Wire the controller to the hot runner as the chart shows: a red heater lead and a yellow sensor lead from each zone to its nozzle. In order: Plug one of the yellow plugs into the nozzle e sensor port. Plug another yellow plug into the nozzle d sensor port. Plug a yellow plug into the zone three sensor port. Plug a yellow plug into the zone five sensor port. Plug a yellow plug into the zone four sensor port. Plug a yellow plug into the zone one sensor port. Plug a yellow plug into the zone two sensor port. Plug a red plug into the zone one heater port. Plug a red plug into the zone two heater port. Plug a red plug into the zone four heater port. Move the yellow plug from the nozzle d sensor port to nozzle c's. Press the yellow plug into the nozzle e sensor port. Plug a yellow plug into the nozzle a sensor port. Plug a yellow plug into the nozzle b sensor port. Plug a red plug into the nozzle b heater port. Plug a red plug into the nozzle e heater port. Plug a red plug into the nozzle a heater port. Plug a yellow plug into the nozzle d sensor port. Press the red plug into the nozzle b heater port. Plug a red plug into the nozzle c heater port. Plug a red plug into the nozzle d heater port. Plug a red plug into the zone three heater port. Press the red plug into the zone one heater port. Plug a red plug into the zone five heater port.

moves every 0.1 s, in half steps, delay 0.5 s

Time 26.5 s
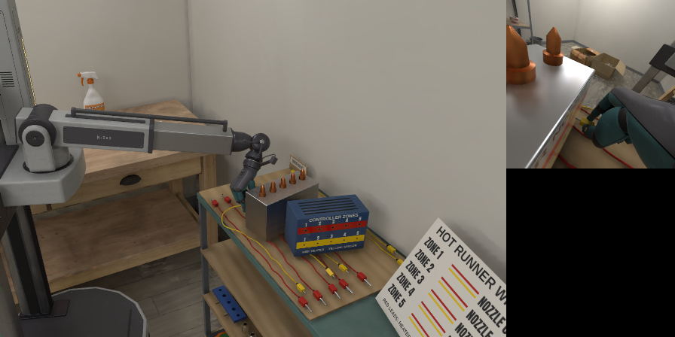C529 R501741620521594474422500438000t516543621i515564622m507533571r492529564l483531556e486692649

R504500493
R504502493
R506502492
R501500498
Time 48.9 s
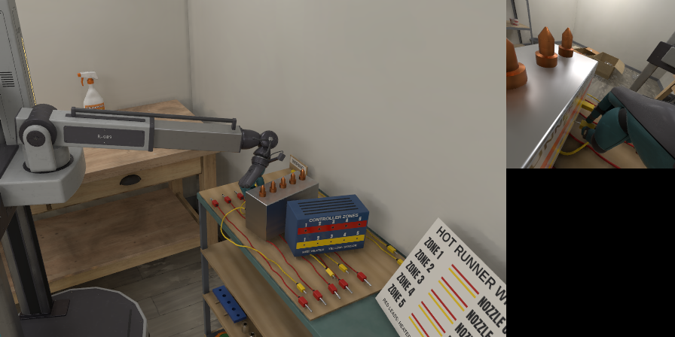C529 R509742627521594473421500439000t515538621i516559622m507533570r492529565l484531556e494692655

hold
hold
R503500495
R504500493
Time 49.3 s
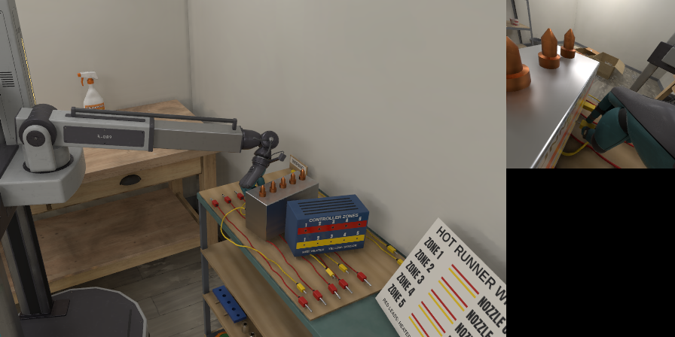C529 R509742626521594473421500439000t515538621i516559622m507533570r492529565l484531556e494692655

R504500493
R506502494
R507502493
Ri510457474
R506500492
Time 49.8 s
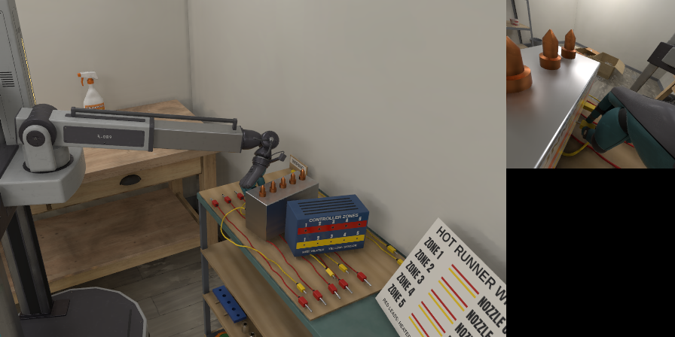C529 R510741626521594473421500439000t515538621i516559622m507533570r492529565l484531556e495692655

R507502490
R508502491
R508502491t510537477
R510502490
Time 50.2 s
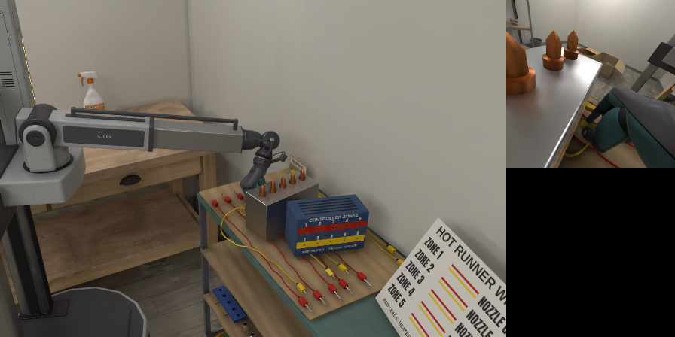C529 R510741625521594473420500439000t515538621i516559622m507533570r492529565l484531556e495692654

R511502488
R512502486
R512502486
R511502488
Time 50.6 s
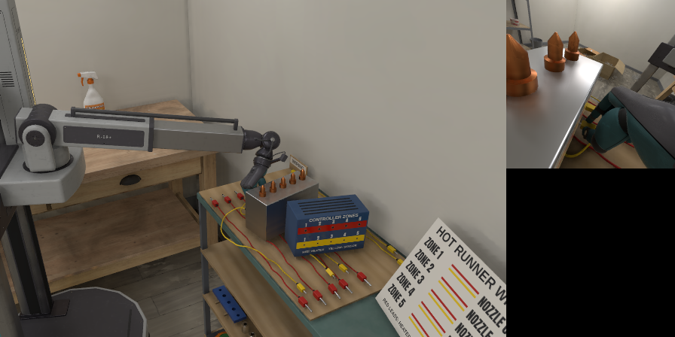C529 R510741625521594473420500439000t514538621i516559622m507533570r492529565l484531556e496692653

R509502487
hold
R511502488t508539474i509458475
hold
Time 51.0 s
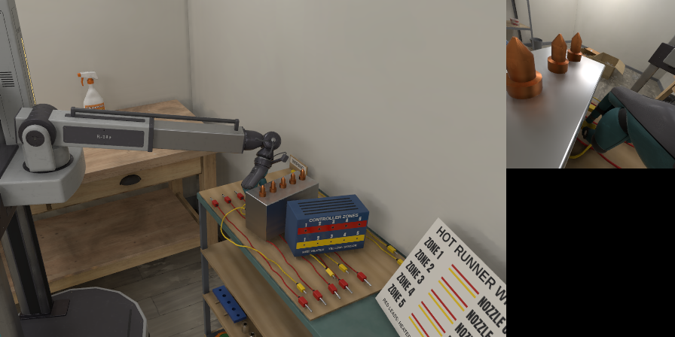C529 R511741624521594473420500439000t514538621i516559622m507533570r492529565l484531556e496692653

hold
hold
R507502490
R503504495
R497504501
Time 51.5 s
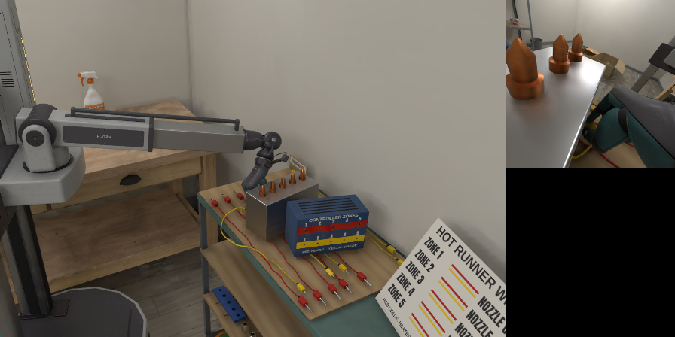C529 R512741623521594473420500439000t513538621i516559622m507533570r492529565l484531556e497692652

R496502502
R497502505
hold
R496502502
hold
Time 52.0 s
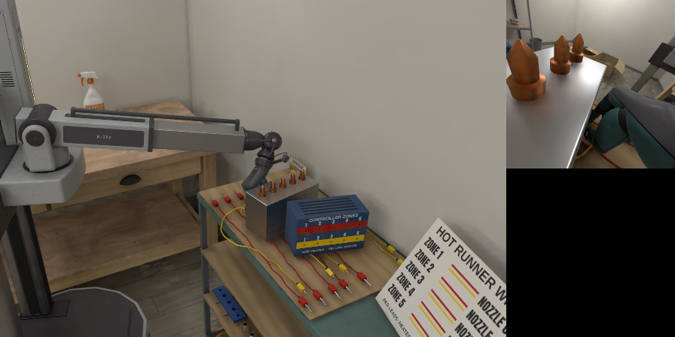C529 R512741623521594473420500440000t511539620i516559622m507533570r492529565l484531556e497692652

hold
hold
hold
R500500500
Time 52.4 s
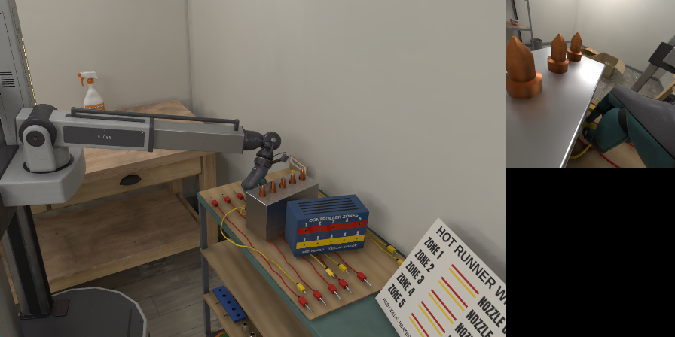C529 R511741624522594472420501440000t513538621i517559622m507533570r492529565l484531556e496692653

hold
hold
hold
R500500500
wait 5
R501500498
hold
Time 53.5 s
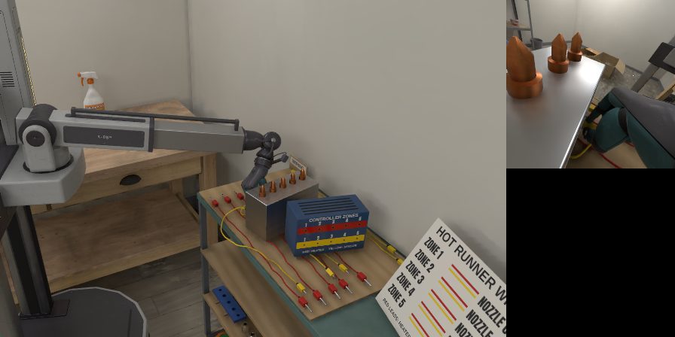C529 R511741624521594473420500439000t513538621i517559622m507533570r492529565l484531556e496692653

Rt508532481i507465482
Rt503514495i502486496r500500499
R500500500t501500500i500501500r499500500l499500500
Rt500499500r499500500l499500500
Ri500501500r500500499l501500500
Rt500500499i500501500r501500500l501500500
Rt500499499i500502500
Rt501493500i499506501m500500504r500500503l500499504
Rt502489500i499509501m500502509l500500505
Rt502492501i499506501m500502508r499502509l499500510
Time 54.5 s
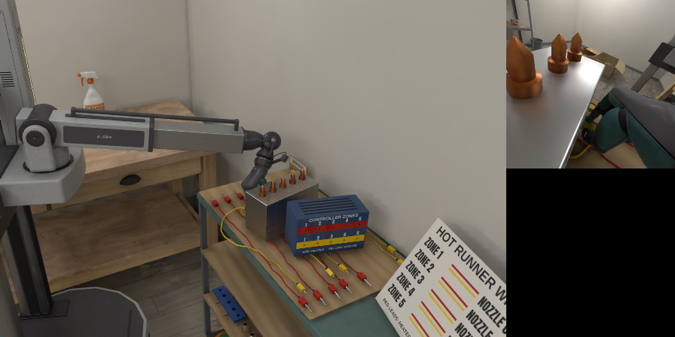C529 R511741624522594473420501439000t513536622i517561622m507533570r491528565l483531556e496692653

Rt501497501i499502500m500502507l499500506
Rr500501505l499501508
Rm500501506r500501503l500501506
Rm500501506r500501503l500501502
Rr500501503l500501502
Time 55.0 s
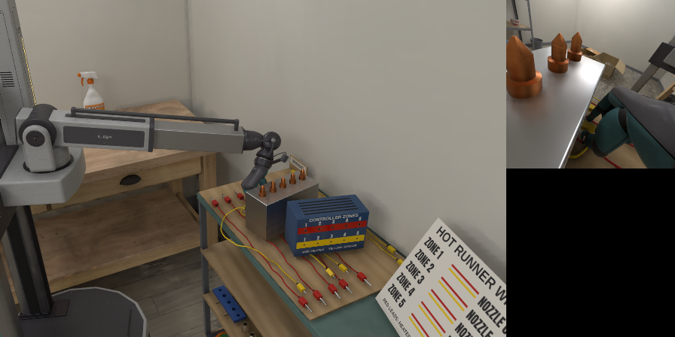C529 R511741624521594473421500439005t514530621i516566623m507533574r492528567l483531558e496692653

Rl500501502
Rm499501501
R500498500l500500502
R497482505
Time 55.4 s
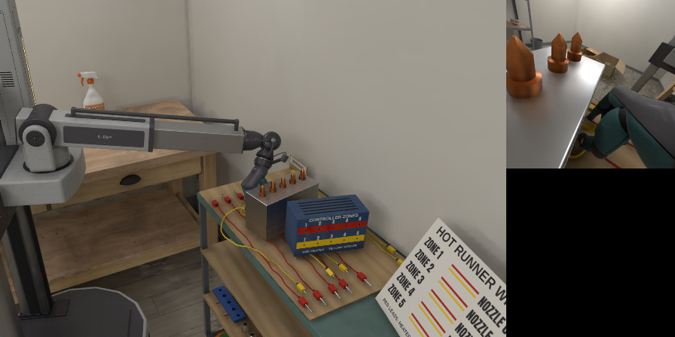C529 R511741624521594473421500439011t515526622i515568623m507535580r492530575l482531566e496692653

R488464511m500500501
R464456517500498500500
R440456520500494500500
R430464503501494503500
R429476481501496503500
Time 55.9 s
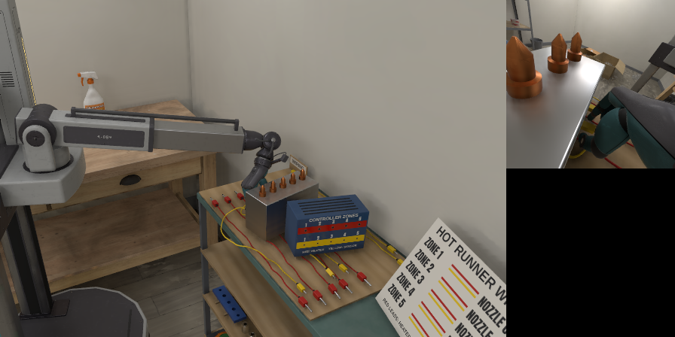C529 R511741624521594473421500439011t515526622i515568623m506536586r492531578l482532570e496692653

R435484463500500500500
R440486452500504500500
R443488445
R441490441499506502500
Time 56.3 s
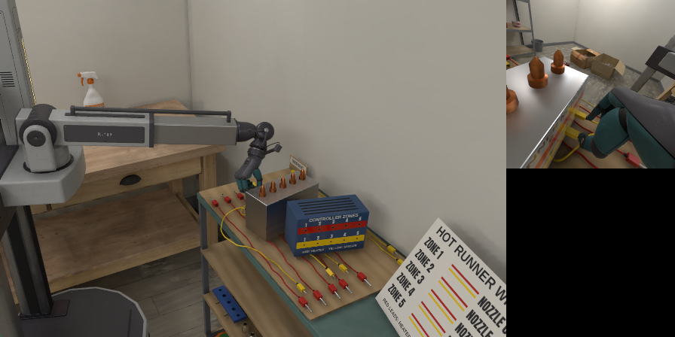C529 R504732628522594473422501438011t515526622i515568623m506536587r492531578l482532571e488684656

R439494432499506502500
R441496431499504502500
R452498439499504502500
R467500453500504500500
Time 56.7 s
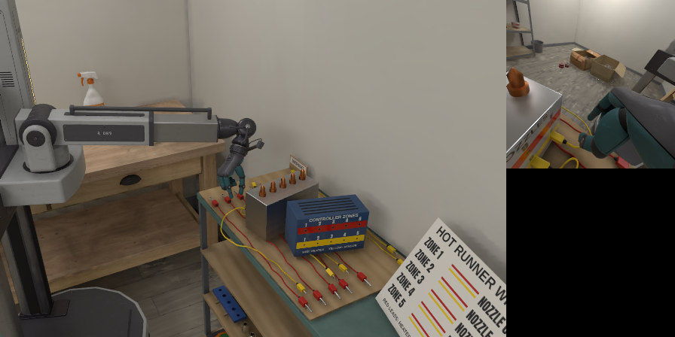C529 R489728621522594474422501437011t515526622i515568623m506536587r492531578l482532571e473680650

R484500474
hold
hold
hold
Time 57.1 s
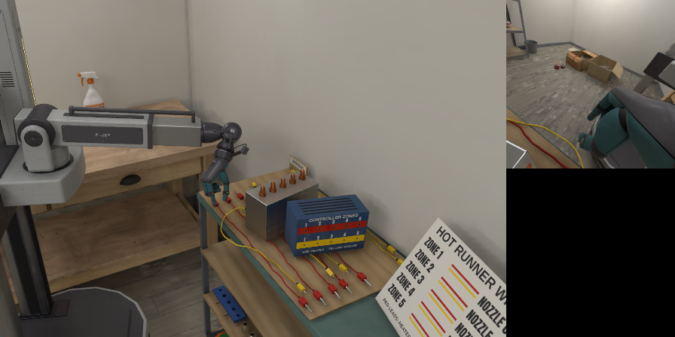C529 R475726607521594473420500439011t515527622i515568623m506536587r492531578l482532571e460679638

hold
B503497500
B508490500
B514483500
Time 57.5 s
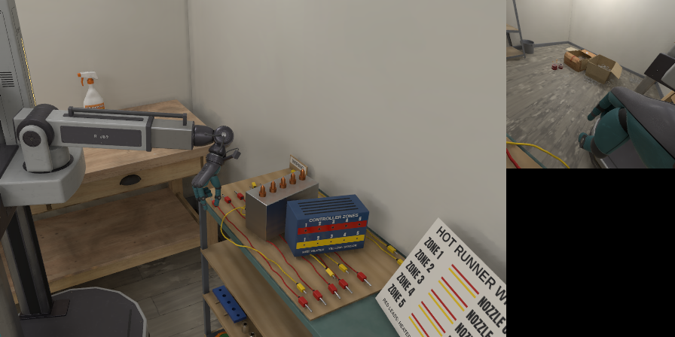C529 R470726600521594473419501441011t515527622i515568623m506536587r492531578l482532571e456678632

B519476500
B525469500
B530463500
B534459500
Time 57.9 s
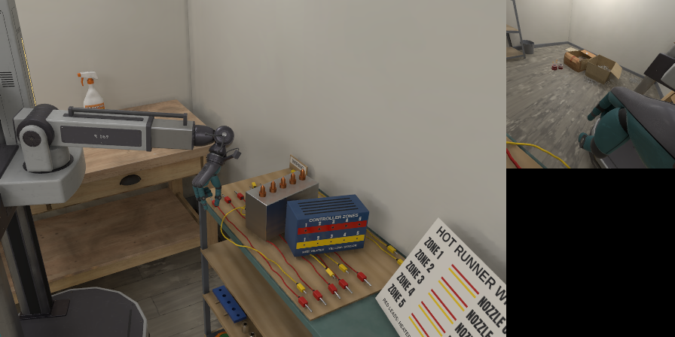C529 R471726600521594472419501441011t515527622i515568623m506536587r492531578l482532571e456678632

B537455500
B539451499
B541448499
B543447500
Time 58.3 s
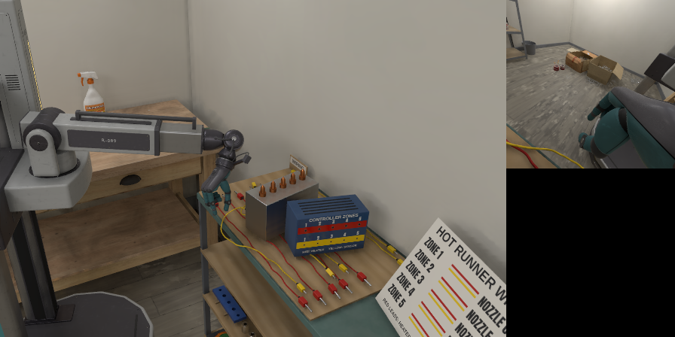C529 R480726591521594472419501441011t515527622i515568623m506536587r492531578l482532571e466679623

B543447500
B542448500
B541450500
B538453500
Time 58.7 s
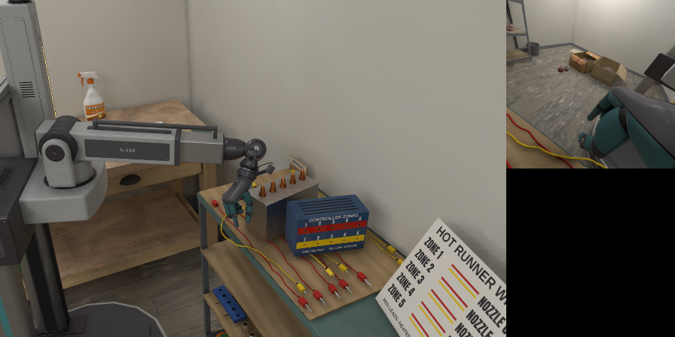C529 R499726574521594472419500441011t515527622i515568623m506536587r492531578l482532571e484679605

R500500500 B535457500
B530463500
B526469500
B520475500
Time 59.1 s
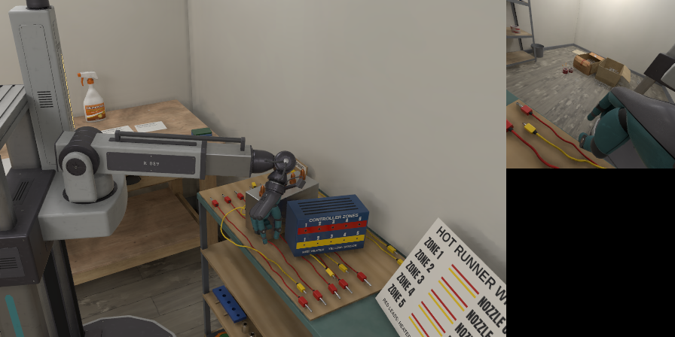C529 R521726553521594473419501441011t515527622i515568623m506536587r492531578l482532571e506678585

B515482500
B509490499
hold
hold
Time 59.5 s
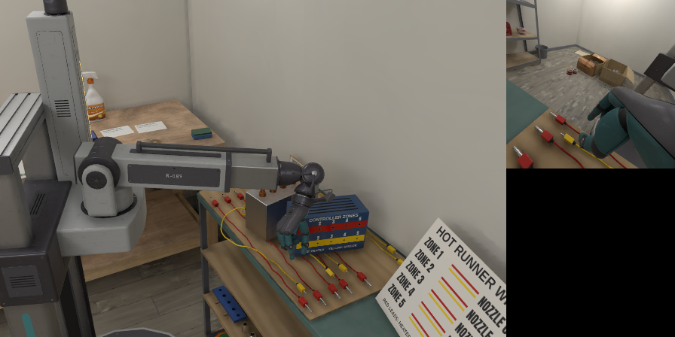C529 R539726536521594473419500441011t515527622i515568623m506536587r492531578l482532571e524679568

hold
hold
hold
R499512502500502500500
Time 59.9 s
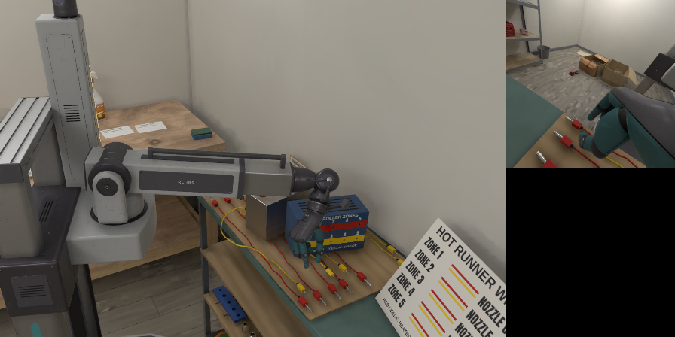C529 R547726529520594473419500441011t515527622i515568623m506536587r492531578l482532571e532679561

R492526504500506500500
R489538509500508500500
R486546510500510500500
R487550508502510501500
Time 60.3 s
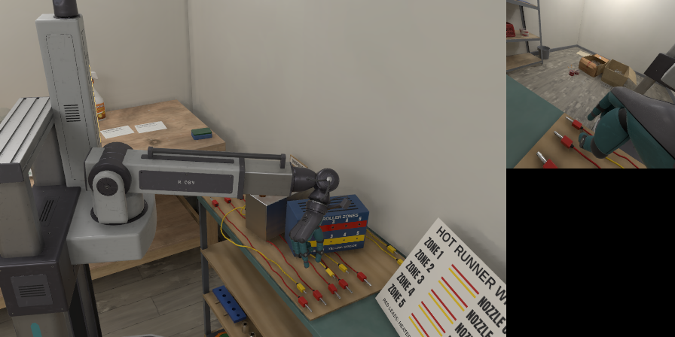C529 R547726529521594472419501441011t515527622i515568623m506536587r492531578l482532571e532679561

R487548508502510501500
R491536506500508500500
R494526506502506501500
R498512503
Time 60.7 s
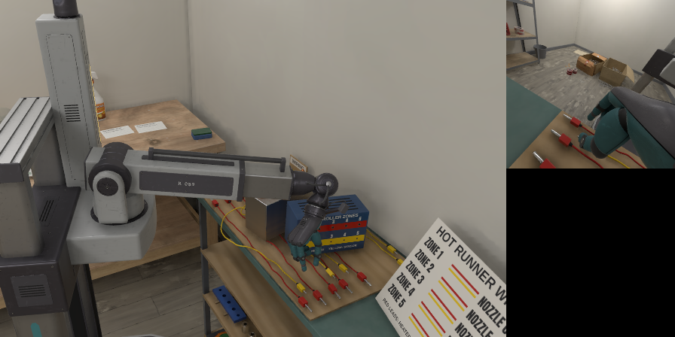C529 R545731530520594472417501444011t515527622i515568623m506536587r492531578l482532571e532683561

R500504500
hold
R501500498
R501500498t500502500i500499500
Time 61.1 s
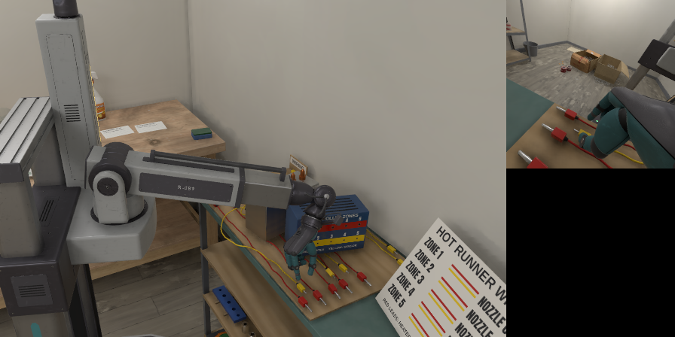C529 R542740532518594470414500450011t515527622i515568623m506536587r492531578l482532571e531691562

R501506498t500505499i500496500m500500499r500500499l501500500
R501512498t501511497i502489498m500499496r500499497l501500498
R500520500t500499500i500499500m500500499r500500499l501500500
R500524500t500497501m500500501l500500501
R502526501i499506501r500500501
R502526501499500502500
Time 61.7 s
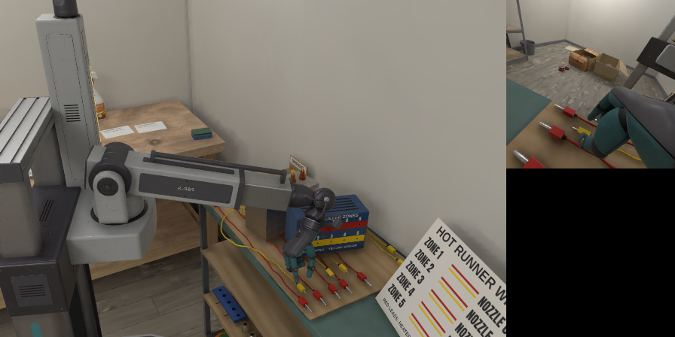C529 R542743532517594471413501451011t515527622i515568623m506536587r492531578l482532571e531692562

R500520500t500499500
R501514498
hold
hold
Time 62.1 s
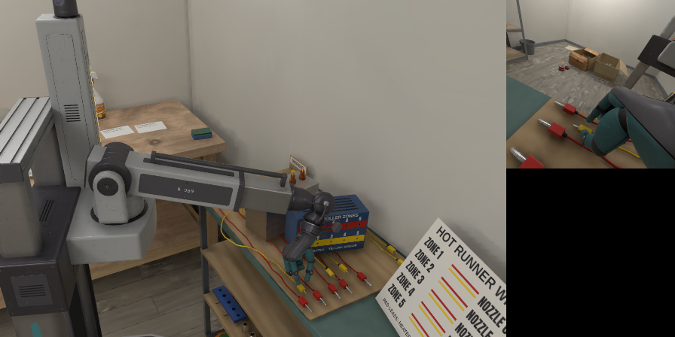C529 R541747532517594471413500451005t515530621i515564623m506536586r492531577l482532570e531696562

hold
Rt500502500i500498500
Rt500505500i501494499
hold
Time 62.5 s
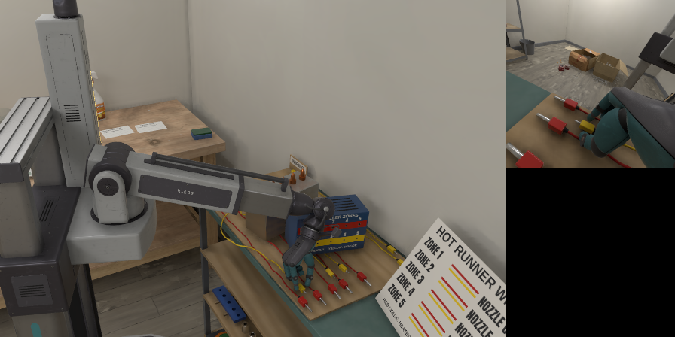C529 R541751533516594470413499451008t515528622i515567623m506536587r492531578l482532571e532700563

Rt500504500
Rt500504500i500501500
Rt500504500i500503500
Rt500504500
Rt500504500i500503501
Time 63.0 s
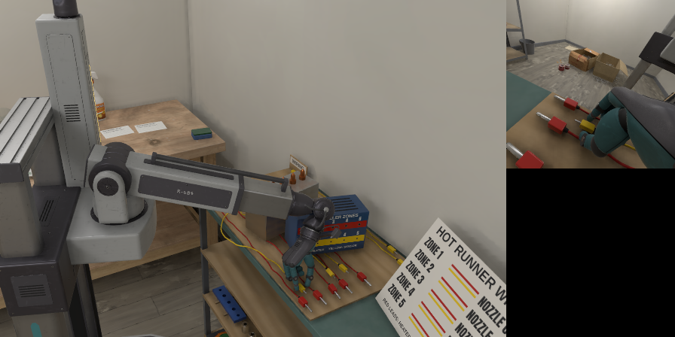C529 R541751532516594470413500451006t515530622i515565623m506536587r492531578l482532571e532700562

Rt500504500i499505501
Rt500504500i499507501
Rt499504500i499506500
Rt500504500
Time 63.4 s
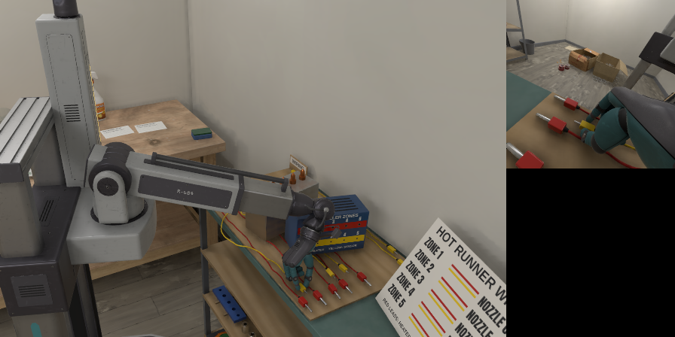C529 R541751532516594470413500451000t515535622i516563622m506536587r492531578l482532571e532700562

Rt500501499i500495499
Rt502517492i503477496m500499497r500500497l501500498
Rt499502499i500496499m500500499r500500499l500501500
Rt499503499i500499500
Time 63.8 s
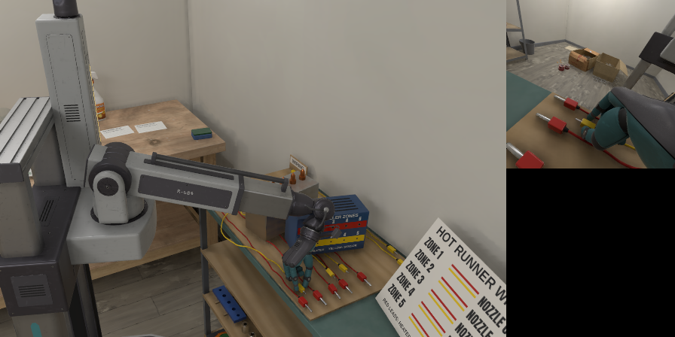C529 R541751532516594470413500451000t516539622i515568623m506536587r492531578l482532571e532700562

R502498501500498500500t502520490i503482495m500498497r500499498l501500499
R502482501500492500500t506534478i507465486m500498496r500499496l502499496
R502464501499484497500t507539472i508459480
R505466503499476497500m501498496r500499496l502499496
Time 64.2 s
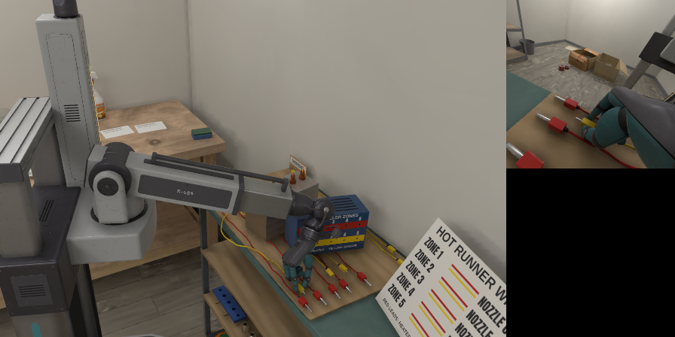C529 R541751532516594470413500451000t516541622i515565623m506537587r492531578l482532570e532700562

R508478506500468500500i508459480m501498496r500499496l501499496
R513486506500464500500m501498496r500499496
R517490507500464500500t506537474m500498496r500499496l501499496
R519494508500464500500i508459479m500498496r500499496l501500496
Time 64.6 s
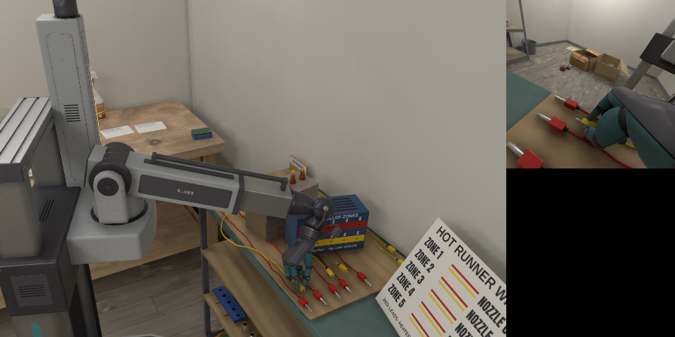C529 R542750533517594471414500449000t516542621i516564622m506537585r492531576l482532568e531698563

R520494509500464500500
R523494508500464500500t505536474m500499496r500499496
R526496508498464499500m500499496r500500496l500501498
R526498508498466499500
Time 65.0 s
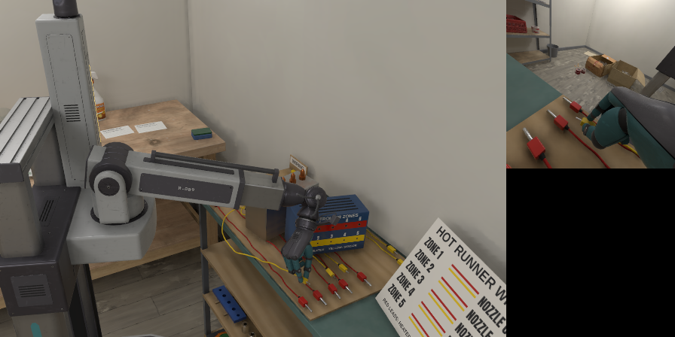C529 R543744534523594475425500434000t517543621i516564622m506536584r492530572l483531563e525693566

R526496508500466500500m500499496r500500497
R526496508501464498500m501499496r500500497
R526498508501464498500
R524498507500464500500m500499496
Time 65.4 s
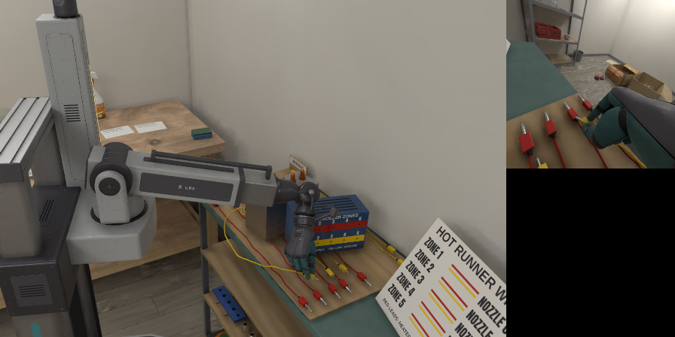C529 R548743536529594483449500414000t517544621i516564622m506535581r492528568l484530559e520692568

R525498505500464500500
R524498504501464498500t504536475m500499496
R523498506501464498500
R518498505501464498500m500499497
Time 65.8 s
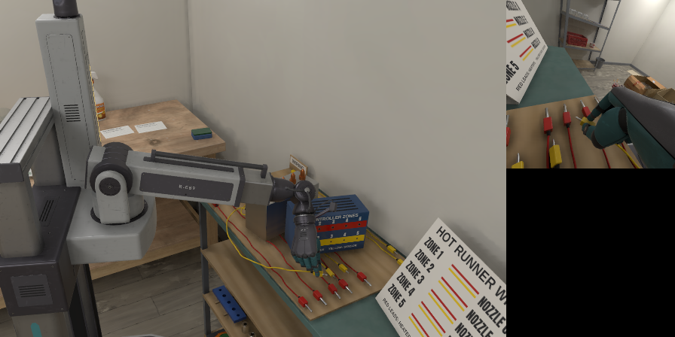C529 R554742539533594491474500403000t517544620i516564622m506535577r492528565l483531557e517691568

R515500503501466498500
R512500501500466500500
R508500498500464500500
R505498496501464498500
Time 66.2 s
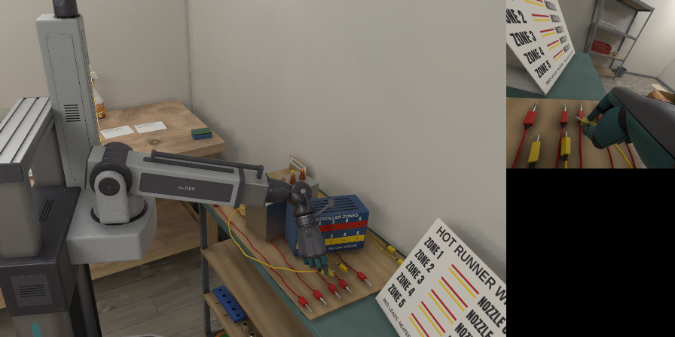C529 R559741540534594501501500400000t517544621i516564622m507534573r492528564l483531557e514691565

R504498498501464498500
R501500498500464500500
R501500498500464500500
R502500497500466500500
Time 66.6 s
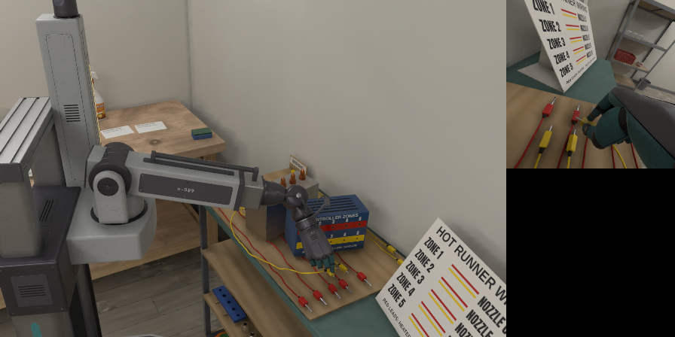C529 R562741542532594510528500404000t517544621i516564622m507533571r492528564l483531557e511690561

R501500498500464500500
R501498498503464499500
R501498498503464499500
R501500498500466500500
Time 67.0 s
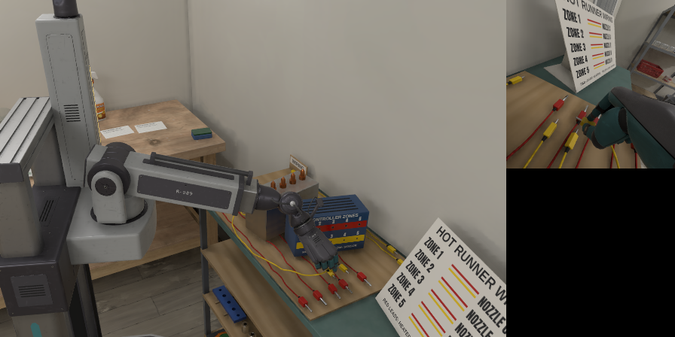C529 R563741542529594518554500416000t517544621i516564622m507533571r492528564l483531557e507690554

R503500499500466500500
R502500501500464500500
R500500500500464500500
R501500503500462500500
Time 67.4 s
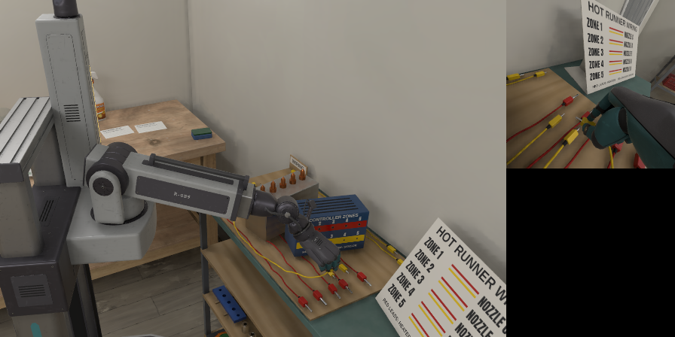C529 R563741542523594526574500433000t517544621i516564622m507533571r492528564l483531557e504690547

R502498501502464501500
R502500501502464501500
R501500503500464500500
R499500504500464500500
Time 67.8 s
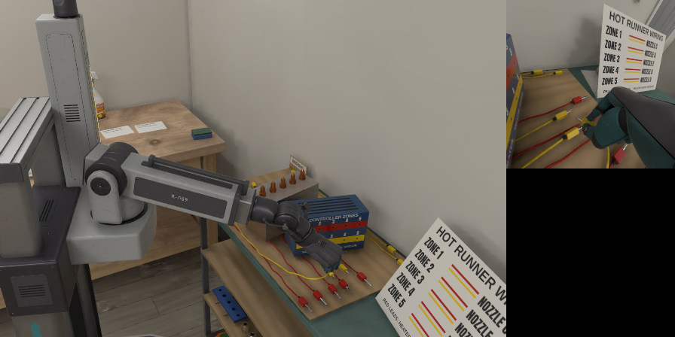C529 R563741542515594530589500455000t517544621i516564622m507533571r492528564l483531557e505690540

R501500503500464500500
R501500503502464501500
R499500504502464501500
R499500504500472500500t504535476i508459479
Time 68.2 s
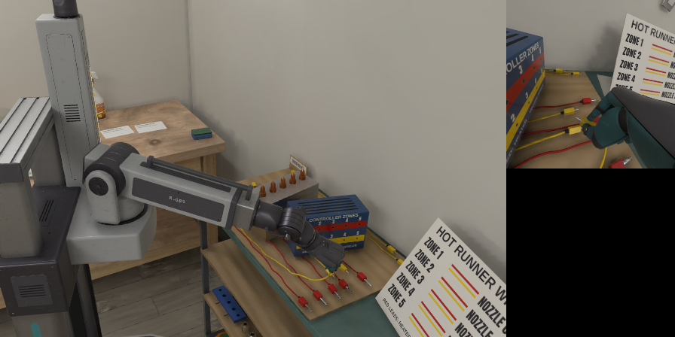C529 R562740543507594533597500478000t517544621i516564622m507533571r492528564l483531557e507690533

R499500502500480500500
R499500502502488501500
hold
hold
